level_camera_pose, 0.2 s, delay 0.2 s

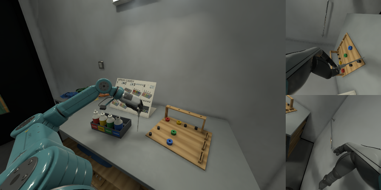R 405 140 -315, 0 100 0, 82 0 57, 96, tips 15 -12 123, 21 106 124, 4 106 125. L -22 268 473, 31 81 50, -93 14 34, 0, tips 15 -36 124, 16 -57 125, 7 -45 62. Base. Head 55 21. Camera 452, 0 35 94, 100 0 0
R601535171500600500582500557096t500500500i500500500m500500500 L495567368531581550407514534000t500500500i500500500m500500500 B500500500 E500500

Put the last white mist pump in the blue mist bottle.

L477558370542564565413508548000t501492497i501508497 E499500
